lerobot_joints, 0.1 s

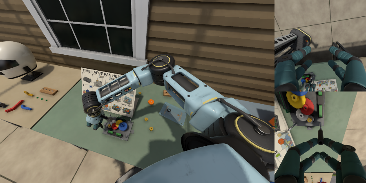R joints 88 15 -108 96 -103 62 132, 448 39 138, 17 16 -97, -70 72 0, 8, tips 19 -11 131, 19 13 130, -19 5 128, -19 -7 128. L joints 95 120 -67 126 -75 113 44, 236 473 371, 0 0 -100, 82 57 0, 40, tips 19 28 131, 19 -28 131, -19 -28 131, -19 27 131. Torso joints 796. Base. Head -30 48. Camera 121 -37 674, 58 -34 -74, -50 -87 0
{"right_j1.pos": 88.5, "right_j2.pos": 14.8, "right_j3.pos": -107.7, "right_j4.pos": 96.2, "right_j5.pos": -103.1, "right_j6.pos": 61.8, "right_j7.pos": 131.7, "right_grip.pos": 7, "right_thumb_x.pos": 18.6, "right_thumb_y.pos": -11.0, "right_thumb_z.pos": 130.6, "right_index_x.pos": 18.6, "right_index_y.pos": 13.1, "right_index_z.pos": 130.4, "right_middle_x.pos": -18.6, "right_middle_y.pos": 5.1, "right_middle_z.pos": 128.4, "right_ring_x.pos": -18.6, "right_ring_y.pos": -6.8, "right_ring_z.pos": 128.2, "left_j1.pos": 95.0, "left_j2.pos": 119.8, "left_j3.pos": -66.9, "left_j4.pos": 126.2, "left_j5.pos": -75.1, "left_j6.pos": 113.2, "left_j7.pos": 43.9, "left_grip.pos": 36, "left_thumb_x.pos": 18.6, "left_thumb_y.pos": 28.1, "left_thumb_z.pos": 131.1, "left_index_x.pos": 18.6, "left_index_y.pos": -28.1, "left_index_z.pos": 131.3, "left_middle_x.pos": -18.6, "left_middle_y.pos": -28.1, "left_middle_z.pos": 131.3, "left_ring_x.pos": -18.6, "left_ring_y.pos": 27.5, "left_ring_z.pos": 131.2, "t1.pos": 795.5, "forward.pos": 0.0, "left.pos": 0.0, "turn_left.pos": 0.0, "pan.pos": -30.0, "tilt.pos": 48.0}

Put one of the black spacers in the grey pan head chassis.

{"right_j1.pos": 87.7, "right_j2.pos": 14.4, "right_j3.pos": -108.2, "right_j4.pos": 95.5, "right_j5.pos": -103.9, "right_j6.pos": 61.2, "right_j7.pos": 131.8, "right_grip.pos": 0, "right_thumb_x.pos": 18.6, "right_thumb_y.pos": -2.5, "right_thumb_z.pos": 127.4, "right_index_x.pos": 18.6, "right_index_y.pos": -0.6, "right_index_z.pos": 125.0, "right_middle_x.pos": -18.6, "right_middle_y.pos": -2.0, "right_middle_z.pos": 125.1, "right_ring_x.pos": -18.6, "right_ring_y.pos": 0.6, "right_ring_z.pos": 124.9, "left_j1.pos": 95.0, "left_j2.pos": 119.8, "left_j3.pos": -66.9, "left_j4.pos": 126.2, "left_j5.pos": -75.1, "left_j6.pos": 113.2, "left_j7.pos": 43.9, "left_grip.pos": 36, "left_thumb_x.pos": 18.6, "left_thumb_y.pos": 27.8, "left_thumb_z.pos": 131.2, "left_index_x.pos": 18.6, "left_index_y.pos": -28.5, "left_index_z.pos": 131.3, "left_middle_x.pos": -18.6, "left_middle_y.pos": -28.5, "left_middle_z.pos": 131.3, "left_ring_x.pos": -18.6, "left_ring_y.pos": 28.6, "left_ring_z.pos": 131.3, "t1.pos": 795.5, "forward.pos": 0.2, "left.pos": 0.1, "turn_left.pos": 0.0, "pan.pos": -30.0, "tilt.pos": 48.0}
